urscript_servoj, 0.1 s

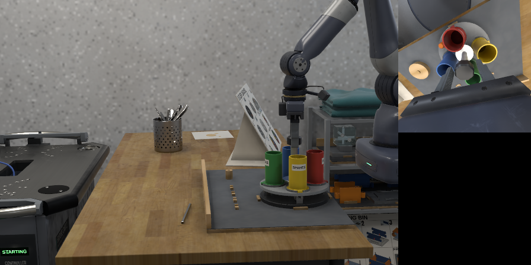R joints -10 24 112 0 44 -160, 389 61 185, 0 0 -100, 17 99 0, 56. Torso joints 520. Base. Camera 752 1704 534, -5 -98 -19, -100 6 -3
servoj([-0.1812, 0.4188, 1.9506, 0.0010, 0.7679, -2.7881])
rq_move(125)
set_torso([0.520])
set_base([0.000, 0.000, 0.0000])

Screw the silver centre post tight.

servoj([-0.1811, 0.4190, 1.9511, 0.0008, 0.7674, -2.7870])
rq_move(132)
